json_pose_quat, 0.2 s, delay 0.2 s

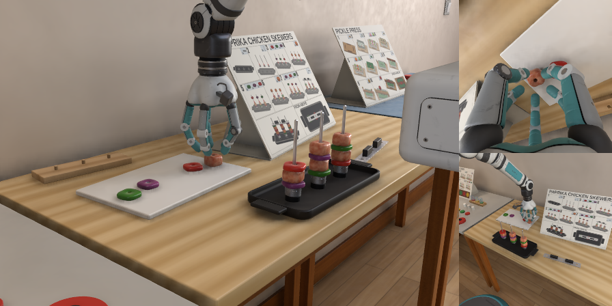R 673 -121 53, 0 0 -100, 100 4 0, 43, tips 0 -30 147, 28 -10 147, 17 24 147, -18 24 147, -28 -9 147. Base. Camera 17 628 334, 61 -74 -29, -77 -63 0
{"arm": {"position": [0.673, -0.121, 0.053], "rotation": [0.002, 0.691, 0.722, 0.001], "gripper": 0.043, "thumb": [0.000, -0.030, 0.147], "index": [0.028, -0.010, 0.147], "middle": [0.017, 0.024, 0.147], "ring": [-0.018, 0.024, 0.147], "little": [-0.028, -0.009, 0.147]}, "base": [0.000, 0.000, 0.000]}

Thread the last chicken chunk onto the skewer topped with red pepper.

{"arm": {"position": [0.672, -0.121, 0.034], "gripper": 0.044, "middle": [0.018, 0.025, 0.147], "little": [-0.029, -0.010, 0.147]}}
